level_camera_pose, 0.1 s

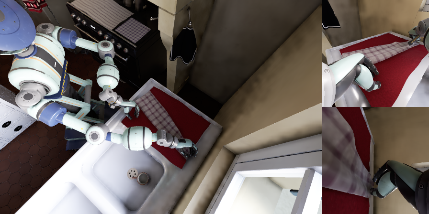R 199 899 117, 39 71 -59, 91 -17 39, 18, tips 16 30 124, 21 63 125, 4 63 125, -12 64 122. L -135 899 341, 17 84 -52, -87 -11 -47, 21, tips 15 -29 125, 21 -64 126, 4 -64 125, -12 -65 122. Camera 1842, 4 91 41, 100 -4 0
R550725279539571441591483539018t500500500i500500500m500500500r500500500 L466725335517584448413489453021t500500500i500500500m500500500r500500500

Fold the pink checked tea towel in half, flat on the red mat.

R550723279539571441591483539012t500506498i500497499m500497499r500495500 Lt500501500
